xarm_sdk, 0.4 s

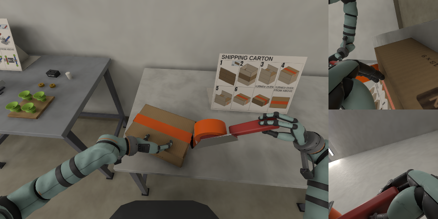R 348 -289 278, 44 86 -25, 10 23 97, 21, tips 11 17 105, 19 49 104, 3 53 105. L 385 21 114, 74 -36 -56, 39 92 -7, 81, tips 11 8 102, 17 -83 106, 3 -90 105. Base. Head 0 45. Camera 117 -2 620, 64 0 -76, 0 -100 0
right.set_servo_cartesian([347.6, -289.3, 278.2, 104.8, 1.0, 153.2])
right.set_gripper_position(222)
right.move_thumb(11.3, 17.5, 104.8)
right.move_index(18.5, 49.1, 104.5)
right.move_middle(2.5, 53.1, 105.4)
left.set_servo_cartesian([384.5, 21.2, 113.8, -173.2, 55.4, 162.3])
left.set_gripper_position(850)
left.move_thumb(11.0, 7.9, 102.2)
left.move_index(17.5, -82.9, 105.8)
left.move_middle(3.4, -89.6, 105.4)
base.move(0.0, 0.0, 0.0)
head.move(-0.1, 44.7)

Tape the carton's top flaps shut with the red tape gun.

right.set_servo_cartesian([348.2, -288.2, 279.5, 99.8, 0.7, 153.1])
right.set_gripper_position(68)
right.move_thumb(22.1, 56.5, 88.7)
right.move_index(17.4, 38.5, 100.7)
right.move_middle(3.6, 38.4, 97.5)
left.set_servo_cartesian([386.3, 22.9, 106.3, -175.4, 55.0, 160.8])
left.set_gripper_position(702)
left.move_thumb(16.7, 6.8, 103.2)
left.move_index(23.5, -73.6, 107.5)
left.move_middle(2.8, -89.3, 105.7)
base.move(0.0, 0.1, 0.0)
